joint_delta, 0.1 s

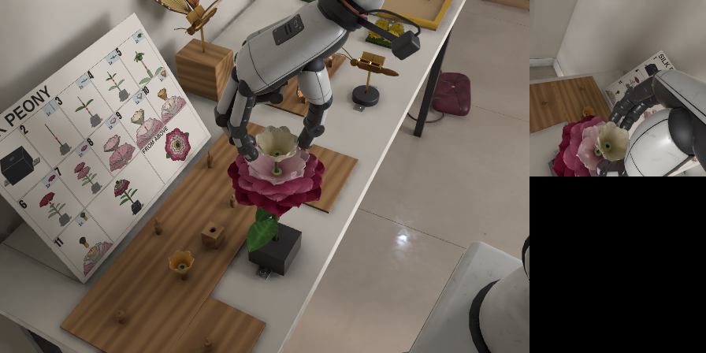R joints 18 -13 130 26 61 -102, 467 3 1023, 0 0 -100, 72 69 0, 57, tips 22 27 177, 34 105 178, 9 105 177, -14 58 92, -30 55 83. Torso joints 491. Camera 161 460 1540, 40 -55 -73, -81 -58 0

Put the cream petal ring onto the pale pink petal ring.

R501503505506493494499t500500500i500500500m500499500r500500500l501500500
